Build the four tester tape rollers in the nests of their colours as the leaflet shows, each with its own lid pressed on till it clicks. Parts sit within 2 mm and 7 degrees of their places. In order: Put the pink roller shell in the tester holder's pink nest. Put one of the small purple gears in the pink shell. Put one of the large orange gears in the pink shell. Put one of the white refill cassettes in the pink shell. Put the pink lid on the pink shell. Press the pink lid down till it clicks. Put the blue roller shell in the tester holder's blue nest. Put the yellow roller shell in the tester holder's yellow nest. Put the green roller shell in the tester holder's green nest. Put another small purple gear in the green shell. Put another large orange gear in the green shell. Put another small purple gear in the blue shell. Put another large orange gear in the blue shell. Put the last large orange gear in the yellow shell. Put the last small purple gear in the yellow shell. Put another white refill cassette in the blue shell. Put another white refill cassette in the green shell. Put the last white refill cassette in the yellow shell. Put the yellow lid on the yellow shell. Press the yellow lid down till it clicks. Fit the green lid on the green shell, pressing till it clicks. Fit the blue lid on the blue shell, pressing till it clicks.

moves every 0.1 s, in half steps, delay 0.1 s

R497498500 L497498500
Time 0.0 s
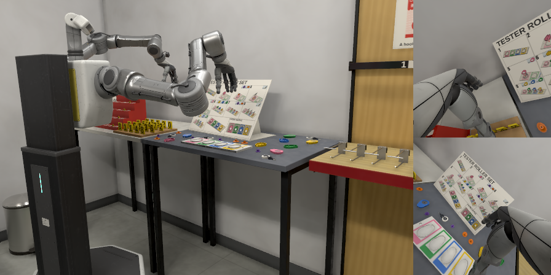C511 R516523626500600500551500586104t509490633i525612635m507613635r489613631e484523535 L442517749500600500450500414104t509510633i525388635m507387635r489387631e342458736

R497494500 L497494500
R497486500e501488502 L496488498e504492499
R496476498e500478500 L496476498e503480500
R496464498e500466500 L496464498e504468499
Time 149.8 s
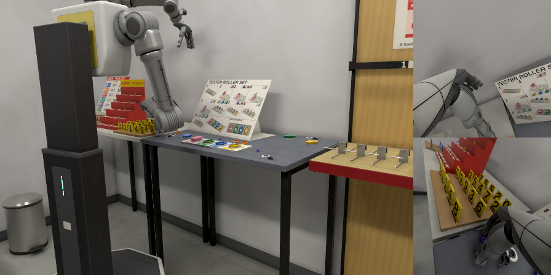C511 R427588703485599501503500600009t517533623i518569624m506547580r489543572e457550594 L468464740500600500449500414104t509510633i525388635m507387635r489387631e369405727

Rt501505500i501495500
Rt501505500i500495500
R499498498t500502499i499499499
R499494498t500505498i500496498m500500499r500500498
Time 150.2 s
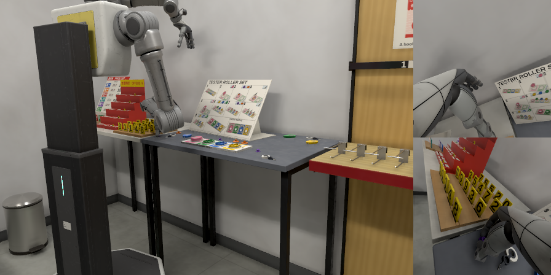C511 R427588703485599501503500600002t517538623i519565624m506547580r489543572e457550594 L468464740500600500449500414104t509510633i525388635m507387635r489387631e369405727

R499484498t501507497i501493497m500500496r500500497
R499474498t501508497i502492496r500500497
R499472498t501509497i502491496m500500497r500500497
R499472498t501509497m500500497r500500497
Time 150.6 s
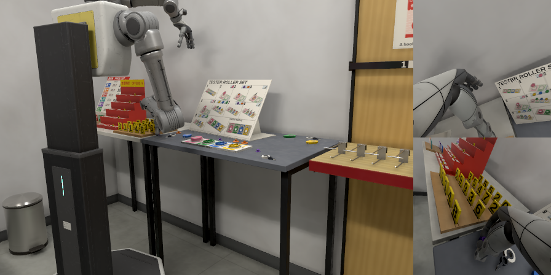C511 R427585703485599501503500600002t518538623i519565624m507547577r489543569e457549594 L469464740500600500449500414104t509510633i525388635m507387635r489387631e369405727

R499478498t501509497m500500497r500500497
R499484498t500506498i500494498m500500497r500500497
Rt500504498i500496498m500500497r500501497
hold
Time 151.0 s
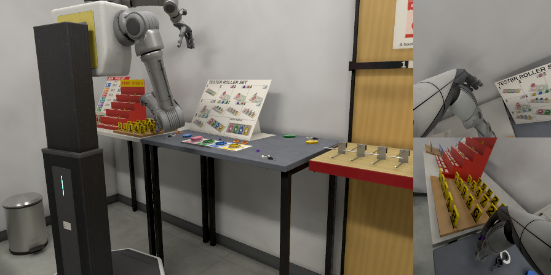C511 R427581703485599501503500600002t518538623i519565624m507547574r489543565e458549595 L468464740500600500449500414104t509510633i525388635m507387635r489387631e369405727

Rm500501499r500502499
Rr500501500
R499498498
R499494498
R500488497
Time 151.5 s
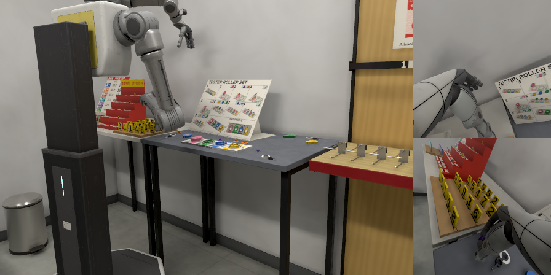C511 R427581703485599500503500600002t518538622i519565624m507548571r489545563e458549595 L468464740500600500449500414104t509510633i525388635m507387635r489387631e369405727

R512478489
R527472476
R550468457500498500500
R571468441500496500500t500505499i501495498r500500501
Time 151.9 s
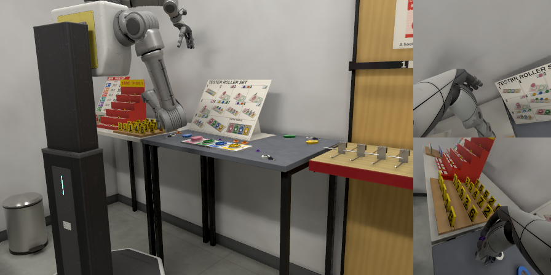C511 R430576700485599501503500600002t518538622i519565624m507548572r489545563e460549594 L468464740500600500449500414104t509510633i525388635m507387635r489387631e369405727

R589472428t500506499i501494498r499500500
R600478420500496500500t500506498i501493497m500500499r500500499
R605488417t500507497m500500498r500501498
R605496417497496500500t500508497i501492497m500500497r500501498
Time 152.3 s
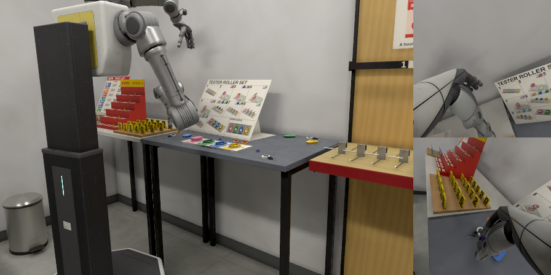C511 R449571685485599501500499600002t518538623i519565624m507548571r489545563e473544579 L469464739500600500449500414104t509510633i525388635m507387635r489387631e369405727

R604504415497496500500t500509497i501491496r500501498
R602510416500496500500t500509497m500501498
R602512416500496500500t500509497i502491496
R602512416500496500500t500509497r500500499
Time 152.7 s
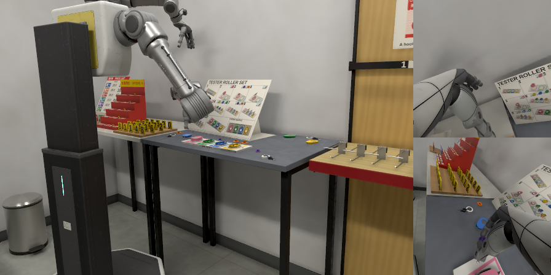C511 R471573668485599500497500600002t518538623i518565624m507549568r489546561e487533559 L469464739500600500449500414104t509510633i525388635m507387635r489387631e369405727

R604510418500496500500t500509497
R599512421500496500500t500509497
R582514433t500509497
R560520449499498498500t500509497
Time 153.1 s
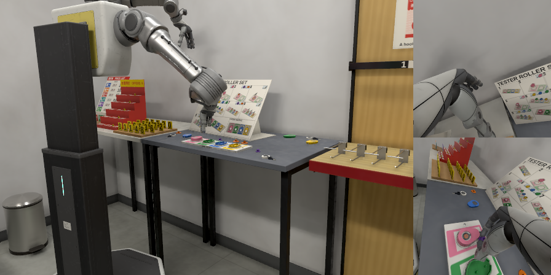C511 R493575652485599500494499600002t518538623i519565624m507549568r489546560e498515542 L469464739500600500449500414104t509510633i525388635m507387635r489387631e369405727

R537522469t500509496
R517522483t500509496
R504518492t500506497i501494497
R498512497t500504498i500496498m500499501r500500501
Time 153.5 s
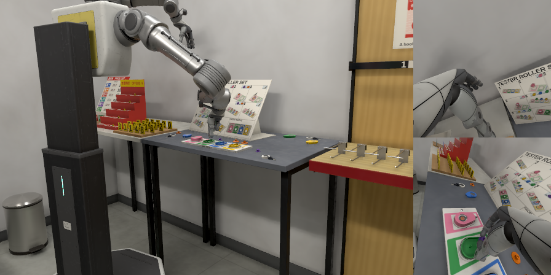C511 R500580646485599499493500600002t518538623i519565624m507549568r489546560e502507537 L469464739500600500449500414104t509510633i525388635m507387635r489387631e368405727

Rt500504498m500499503r500499502
Rt500504499r500499503
Rt500504499m500500503
hold
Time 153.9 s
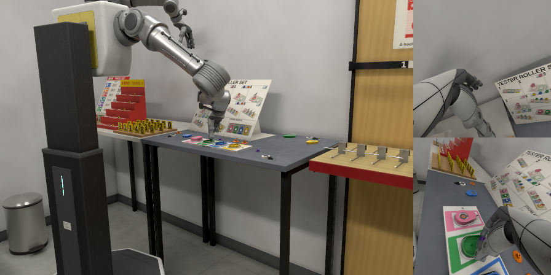C511 R500581646486599499493500600002t518538623i518565624m507548570r489545562e501508537 L469464739500600500449500414104t509510633i525388635m507387635r489387631e369405727

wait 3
R496498501t500504498r500500501
Rt500504498
Rt500504498
Rt500504499
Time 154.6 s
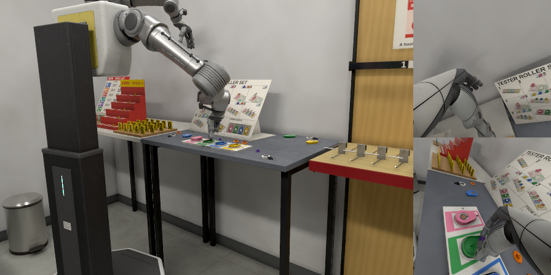C511 R500581646486599499493500600002t518538622i518565624m507548572r489545564e501508537 L469464739500600500449500414104t509510633i525388635m506387635r489387631e369405727

Rt500504499
Rt500504499
Rt500504499
R498500501t500504499
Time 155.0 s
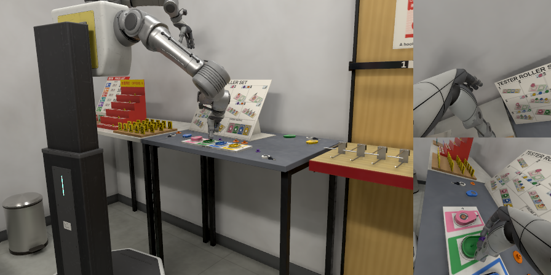C511 R500581646486599499493500600002t518538623i518565624m507548572r489545564e501508537 L469464739500600500449500414104t509510633i525388635m506387635r489387631e369405727

R498504501t499504499
R497506500t499504498
R497506500t499504498
R497506500t499504498
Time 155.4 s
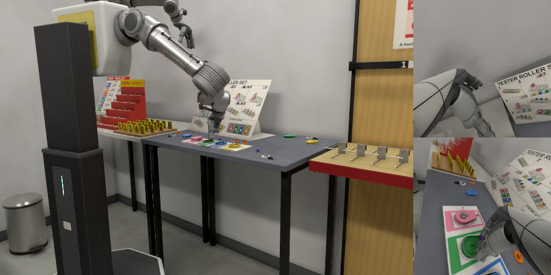C511 R500582646486599499493500600002t518538623i518565624m507548572r489545564e501509538 L469464739500600500449500414104t509510633i525388635m507387635r489387631e369405727

Rt499504499
Rt499504499
Rt499505499
Rt499505498
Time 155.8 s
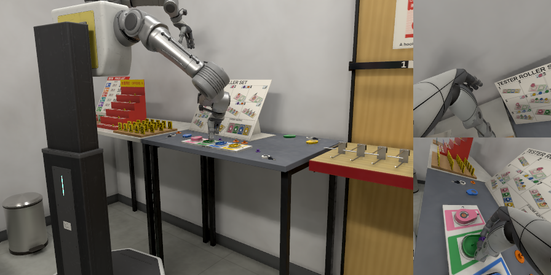C511 R500583646486599499493500600002t518538623i519565624m507548572r489545564e500510538 L469464739500600500449500414104t509510633i525388635m507387635r489387631e369405727

Rt499503499
Rt500501500i500499500
Rt500499500i500501500
hold
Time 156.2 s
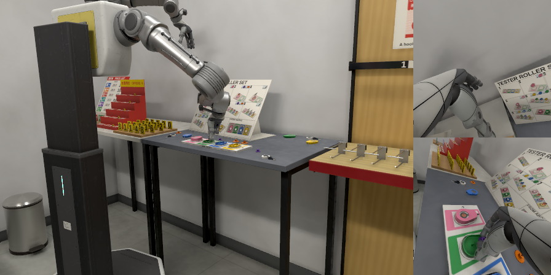C511 R500583646486599499493500600002t517538623i518565624m507548572r489545564e500509538 L469464739500600500449500414104t509510633i525388635m507387635r489387631e369405727

Rt500498500i500502500
hold
Rt499496500i499504500
Rt499496500i499505500
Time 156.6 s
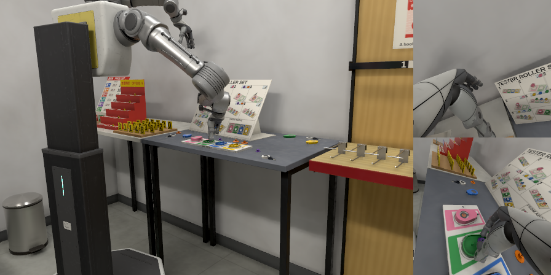C511 R500583646486599499493500600005t517536623i519566624m507548572r489545564e500509538 L469464739500600500449500414104t509510633i525388635m507387635r489387631e369405727

Ri499505500
Ri500504500
hold
Ri500501500
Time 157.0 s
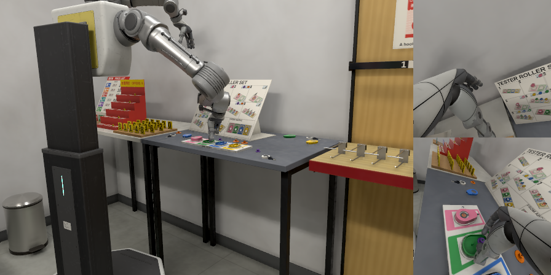C511 R500583646486599499493500600012t517532623i518572623m507548572r489545564e500509538 L469464739500600500449500414104t509510633i525388635m507387635r489387631e369405727

hold
R497496500
R497492500i500499501
R497486500t500499499i500498500m500499502r500499502
R499482498i500497500m500499505r500499504
R504476499m500500506r500499505
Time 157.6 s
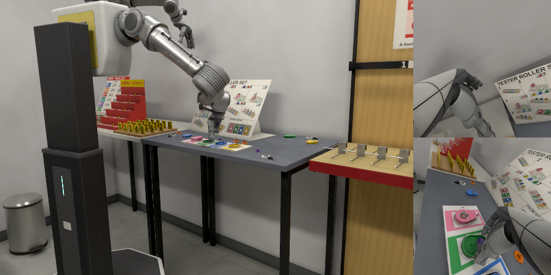C511 R500582646486599499493500600011t517532623i518571624m507548572r489545564e501509538 L469464739500600500449500414104t509510633i525388635m507387635r489387631e369405727

R510472500m500500505r500499504
R510474500t500501500r500499503
R508480501m500500502
R504488499r500500501
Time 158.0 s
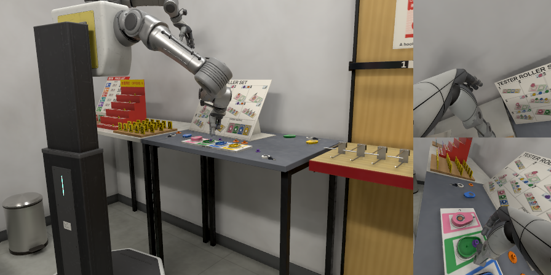C511 R502577646486599499493500600011t517531622i518570624m507547578r489544570e503505537 L469464739500600500449500414104t509510633i525388635m507387635r489387631e369405727

R502494499
Rm500500501
hold
hold
R493494510t499496500i499503500
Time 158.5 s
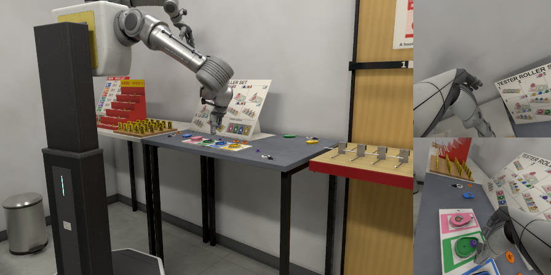C511 R503576646486599499493500600010t517532622i518570624m507547580r489544571e504504537 L469464739500600500449500414104t509510633i525388635m507387635r489387631e368405727

R485490523t499493500i499507500
R470484547500502500500t499492500i499508500
R455482567500506500500t499494500
R442478591499506498500
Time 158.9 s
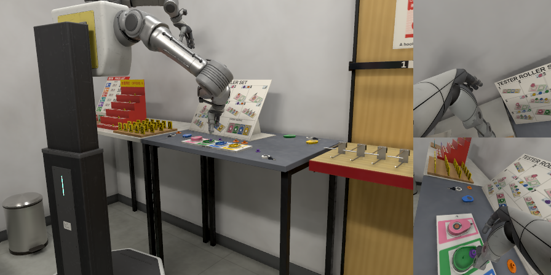C511 R499574653485599499494500600021t516525622i517577624m507547580r489544571e504508541 L469464739500600500450500414104t509510633i525388635m507387635r489387631e369405727

R433476605500506497500
R429478613502508499500
R428484616502508499500
R430492615502508499500
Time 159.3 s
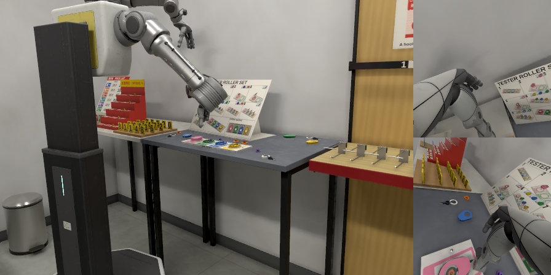C511 R486570675486599500500500600023t515523622i517578624m507547580r489544571e500523559 L469464740500600500449500414104t509510633i525388635m507387635r489387631e369405727

R427498614500508497500
R429504613500508497500
R427510614502508499500
R429518610502508499500
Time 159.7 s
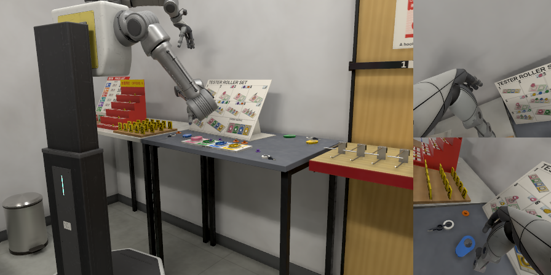C511 R471571699487599500505501600023t515523622i517578624m507547580r489544571e491535585 L469464739500600500449500414104t509510633i525388635m507387635r489387631e369405727

R432522608502508499500
R442526594500506497500
R452530574502504499500
R470530547502504499500
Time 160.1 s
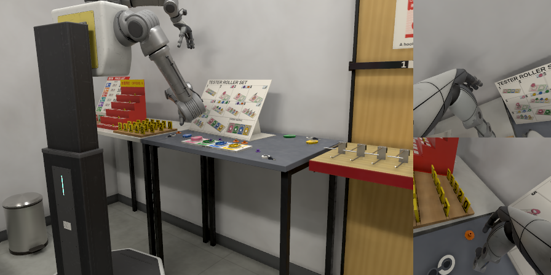C511 R458576720487599500510501600023t515523622i517578624m507547580r489544571e479539607 L469464740500600500449500414104t509510633i525388635m507387635r489387631e369405727

R482528523
R495520506
R500512500
hold
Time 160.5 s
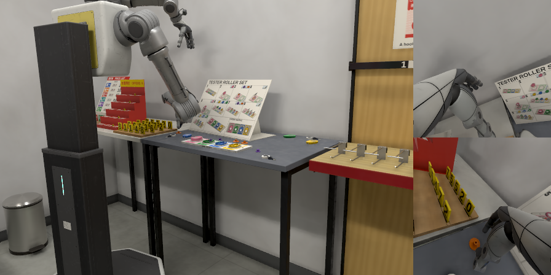C511 R455581725487599501511501599023t515523622i517578624m507547580r489544571e474540613 L468464740500600500449500414104t509510633i525388635m507387635r489387631e369405727

hold
hold
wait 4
R500500497
hold
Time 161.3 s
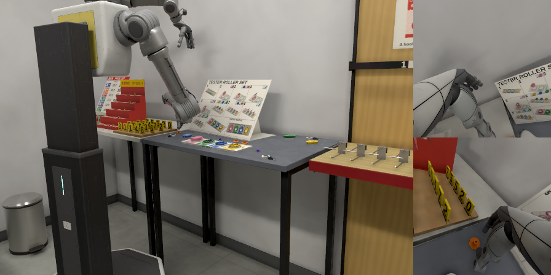C511 R455581725488599501511500599023t515523622i517578624m507547580r489544571e474540613 L469464740500600500449500414104t509510633i525388635m507387635r489387631e369405727

hold
hold
R493504497
R489514498
R484520499
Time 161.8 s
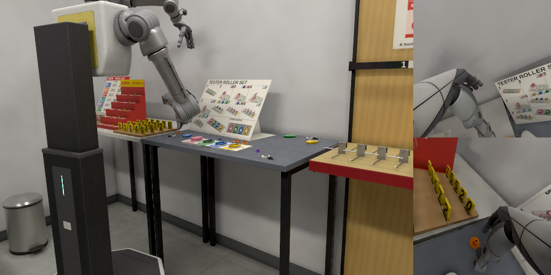C511 R455582725487599501511500599023t515523622i517578624m507547580r489544571e474540613 L469464740500600500449500414104t509510633i525388635m507387635r489387631e369405727

R484522499
R489520498
R496516498
R499510498
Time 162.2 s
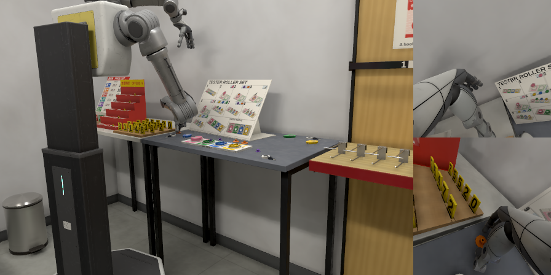C511 R453587725487599501511500599023t515523622i517578624m507547580r489544571e471542612 L468464740500600500449500414104t509510633i525388635m507387635r489387631e369405727

R499506498
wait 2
Rt500502500i500498500
Rt501505500i501495500
hold
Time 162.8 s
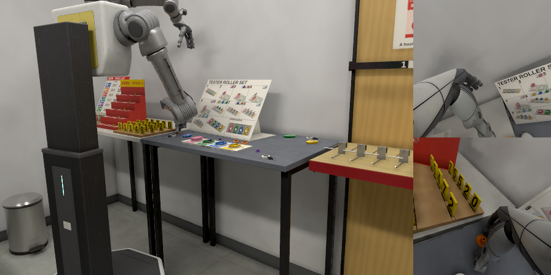C511 R453588725488599501511500599023t515523622i517578623m507547580r489544571e470542612 L469464739500600500449500414104t509510633i525388635m507387635r489387631e369405727

Rt501505500i501495500
Rt501504500i500496500
Rt501504500i500496500
Rt501504500i500496500
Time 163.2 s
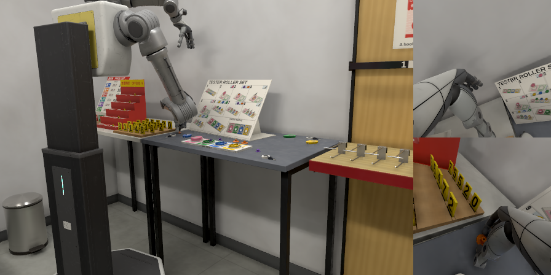C511 R453588725488599501511500599014t516529622i518572623m507547580r489544571e470542612 L469464740500600500449500414104t509510633i525388635m507387635r489387631e369405727

Rt501504500i501496500
Rt500501500i500499500
Rt500505499i500496499m500500498r500500499
Rt501508497i501492497m500500496r500500497
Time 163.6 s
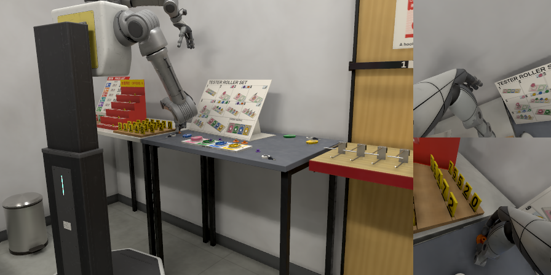C511 R453588725487599501511500599011t517531622i518570623m507547580r489544571e470542612 L469464739500600500449500414104t509510633i525388635m507387635r489387631e369405727

Rt501510497i502491496
R499496498t501511497i502490496m500500497r500500497
R499490498t501510497m500500497r500500497
R499482498t501509497i501491497m500500497r500500497
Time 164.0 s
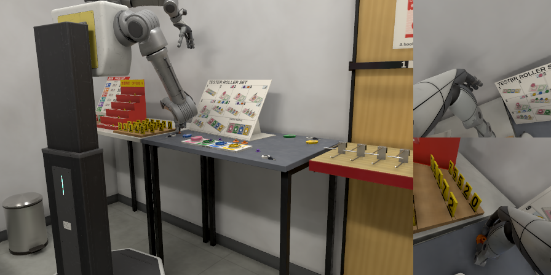C511 R453588725487599501511500599011t517532622i518570623m507547576r489544567e470542612 L469464740500600500449500414104t509510633i525388635m507387635r489387631e369405727

R499474498t500506498i500494498m500500497r500501497
R499472498t500505499i500495499m500500497r500501497
R499470498m500500497
R499478498m500501498r500501498
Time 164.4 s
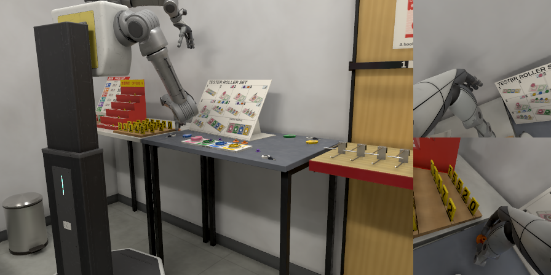C511 R453583725487599501511500599011t517532622i518570624m507547572r489545563e471541613 L469464740500600500449500414104t509510633i525388635m507387635r489387631e369405727

R499484498r500501499
R499492498
hold
hold
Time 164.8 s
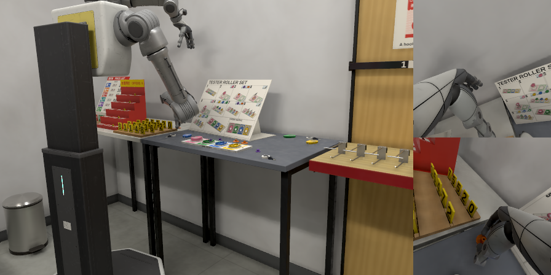C511 R453581725488599501511500599011t517532623i518570624m507548570r489546562e472541613 L469464740500600500449500414104t509510633i525388635m507387635r489387631e369405727

R499492498
R500486497
R505478484502498499500
R515472467502496499500
R530470439500492500500
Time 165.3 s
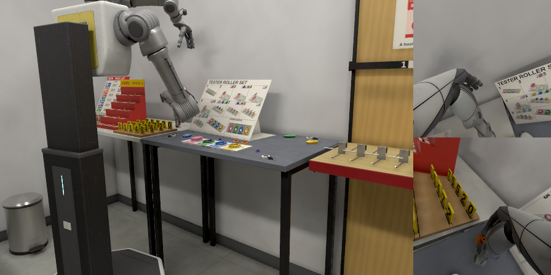C511 R453578724488599502511500599011t517532623i518570624m507548570r489546562e473541612 L468464740500600500449500414104t509510633i525388635m507387635r489387631e369405727

R542470415498490501500t500506498i501494497
R550472395498486501500t500507498i501493497m500500499r500501499
R556476383498484501500t501508498
R560482378498484501500t501509497i502491496m500501498
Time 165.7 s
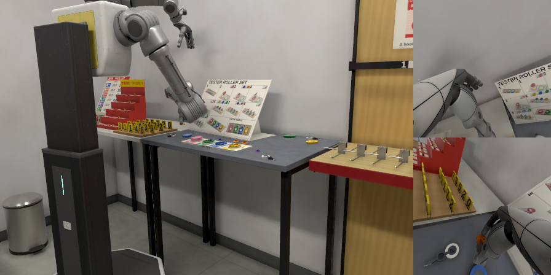C511 R462572708488599501504499600011t517532623i518570624m507548570r489546562e483539597 L469464740500600500449500414104t509510633i525388635m507387635r489387631e369405727

R560490378498484501500t501510497i502490496r500500499
R560496378498484501500t501510497
R560502375498484501500t501510497
R560508375498484501500t500507498i500494499
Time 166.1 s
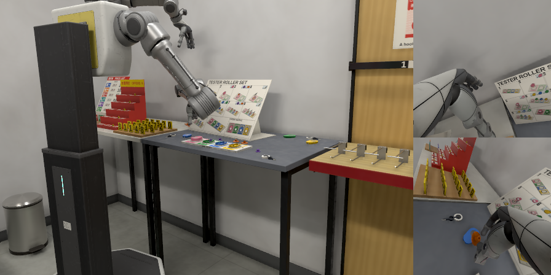C511 R474570684488599500493499600002t518538621i519563621m507549568r489546561e495531572 L469464739500600500449500414104t509510633i525388635m507387635r489387631e369405727

R560512378498484501500t500505499i500496500
R558516382498484501500t499497503i499504504m500498512r500497511
R556522386500484500500t499499503i499502504
R547526402500488500500t500500502i500499502
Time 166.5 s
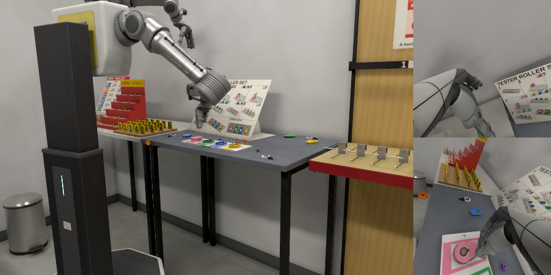C511 R487572659488599498482499598000t519543620i519559621m507548570r489545563e503513548 L469464739500600500449500414104t509510633i525388635m507387635r489387631e369405727

R535528425498492501500t501504500i501495500
R522528455497494500500t501504500i501495500
R511526477t500502499i500498499
R501518492t501506498i501494497m500500499r500500498
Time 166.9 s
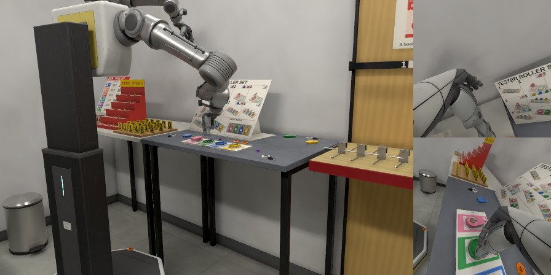C511 R495578643488599497475499597000t519544622i520558624m507547580r489543571e507500538 L469464739500600500449500414104t509510633i525388635m507387635r489387631e368405727

R498510497t501510496i502491495m500500496r500500497
R496504498t501510496i502490495r500500497
Rt501509496m500500497r500500497
Rt501509496m500500497r500500497
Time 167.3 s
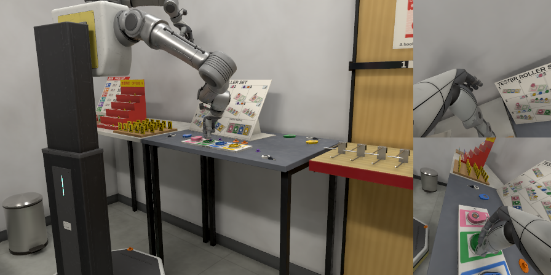C511 R496581642488599497474500597000t519546622i521557623m507547576r489543569e506501537 L469464740500600500449500414104t509510633i525388635m507387635r489387631e368405727

Rt501509496m500500497r500500497
Rt501509497m500500497r500501497
Rt501509497m500500497r500501497
Rt501509496m500500497r500501497
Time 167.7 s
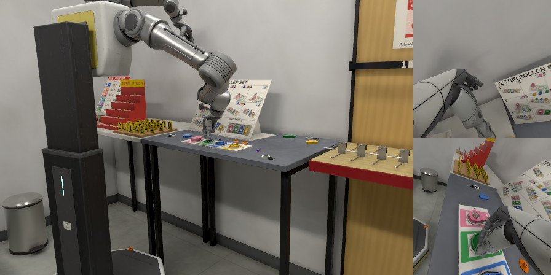C511 R496581642488599497474500597000t519546622i521557623m507547573r489544565e506501537 L469464739500600500449500414104t509510633i525388635m507387635r489387631e369405727

Rt501509496m500500497r500501497
Rt501509496m500501497r500501498
Rt501509496r500501499
Rt501509496m500501499r500501499
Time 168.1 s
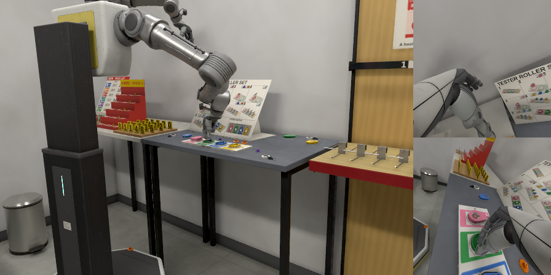C511 R496581642488599497474500597000t519546622i521557623m507547569r489545561e506501537 L469464739500600500449500414104t509510633i525388635m507387635r489387631e369405727

R496498501t501509496r500501499
Rt501509497
Rt501509497
Rt501509496
Rt501509496
R497496500t500506497i500493496m500500501r500500501
R497492500t499497499i500502498m500499505r500498505
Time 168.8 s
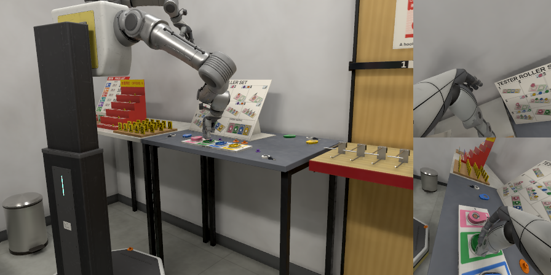C511 R495581642488599497474500597000t519546622i521557624m507548568r489546560e506501538 L469464739500600500449500414104t509510633i525388635m506387635r489387631e369405727

R497482500t497487500i498512500m500501508r500497507
R496472498t498484501i498515501m500500507r500499506
R484464502500496500500m500500507r500499506
R467464509500492500500r500499505
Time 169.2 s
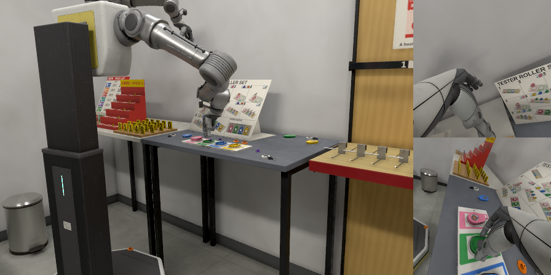C511 R495578642488599497474500597006t517536622i519567623m507548575r489544567e507499537 L469464739500600500449500414104t509510633i525388635m507387635r489387631e369405727

R440468519500486500500m500499503
R409476528500478500500r500500501
R388484536502472499500
R376488540502470499500
